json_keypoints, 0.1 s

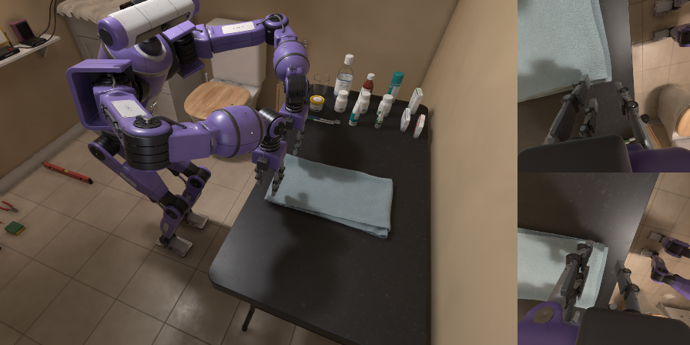R 590 -112 95, 0 0 -100, -100 0 0, 50. L 599 112 89, 1 0 -100, -100 0 -1, 42. Camera 811 -735 833, -26 64 -72, 93 38 0
{"right": {"points": [589.8, -111.7, 215.1, 624.9, -111.9, 95.2, 555.2, -112.2, 95.1]}, "left": {"points": [598.0, 111.6, 209.5, 567.9, 112.1, 89.2, 630.1, 112.0, 89.7]}}

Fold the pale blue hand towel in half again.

{"right": {"points": [591.1, -123.8, 215.1, 626.2, -124.0, 95.2, 556.4, -124.4, 95.1]}, "left": {"points": [596.5, 90.8, 206.4, 568.9, 91.6, 86.0, 628.1, 91.5, 86.9]}}
